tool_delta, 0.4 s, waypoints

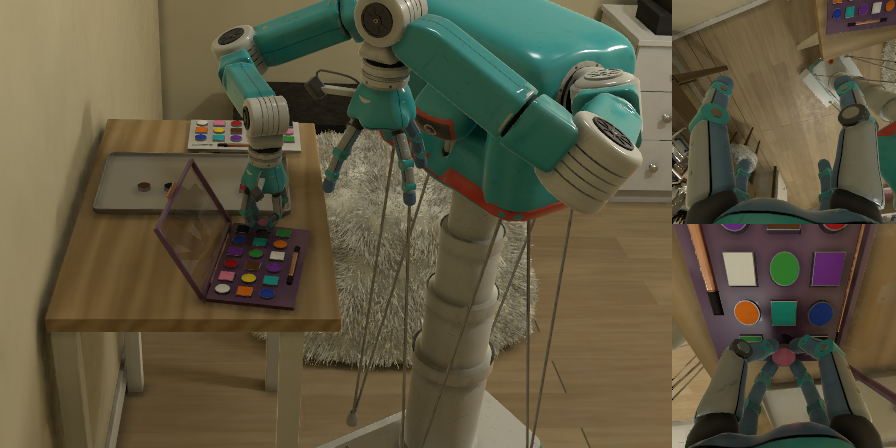R -81 878 1444, 0 100 0, -64 0 77, 22, tips 0 -17 123, 17 0 123, 0 19 123, -19 0 123. L 86 552 1045, 0 100 0, -54 0 84, 126, tips 0 73 123, 73 0 123, 0 -73 123, -73 0 123. Base. Camera 911, 3 52 85, 100 -6 0

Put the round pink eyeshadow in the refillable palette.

R502498510500500500485t500504498i495500498m500495498r505500498 L500500500 B500500500
